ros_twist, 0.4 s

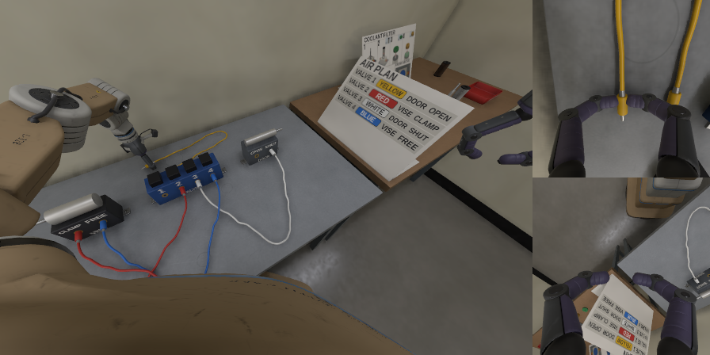R 380 -297 330, 1 0 -100, 0 100 0, 30, tips 0 -24 130, 0 23 130. L 421 585 5, 0 0 -100, -51 -86 0, 8, tips 0 14 129, 0 -10 129. Base. Head 14 54. Camera 89 20 562, 56 14 -81, 25 -97 0

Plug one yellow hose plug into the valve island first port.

right_twist: {linear: {x: 0.000, y: 0.000, z: 0.000}, angular: {x: 0.00, y: 0.00, z: 0.00}}
right_gripper: {position: 0.030}
right_thumb: {thumb_x: 0.000, thumb_y: 0.000, thumb_z: 0.000}
right_index: {index_x: 0.000, index_y: 0.000, index_z: 0.000}
left_twist: {linear: {x: -0.001, y: 0.000, z: 0.080}, angular: {x: 0.00, y: 0.00, z: 0.00}}
left_gripper: {position: 0.000}
left_thumb: {thumb_x: 0.000, thumb_y: 0.000, thumb_z: 0.000}
left_index: {index_x: 0.000, index_y: 0.000, index_z: 0.000}
cmd_vel: {linear: {x: 0.000, y: 0.000}, angular: {z: 0.000}}
head: {pan: 0.00, tilt: 0.00}
